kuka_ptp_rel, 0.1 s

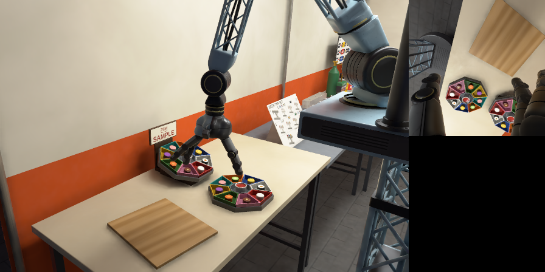R joints -46 34 -7 132 15 13 5, 429 298 247, 3 1 -100, 94 34 3, 152, tips 0 -93 176, 30 125 157, 0 90 178, -30 119 162. Torso joints 749. Camera -190 1100 717, 59 -73 -34, -77 -64 1

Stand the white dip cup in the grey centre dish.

END
